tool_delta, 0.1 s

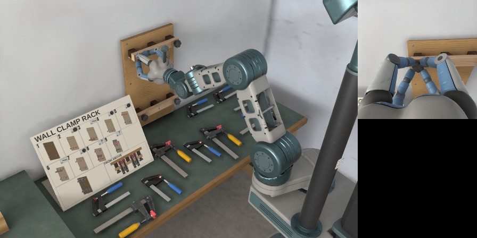R -138 703 1289, -66 0 75, 52 73 45, 26, tips 0 -21 157, 22 0 157, 0 24 157, -22 0 157. Base. Camera 1119, 0 61 79, 100 0 0

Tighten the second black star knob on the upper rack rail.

R503499500500500488504t500497500i503500500m500503500r497500500 B500500500
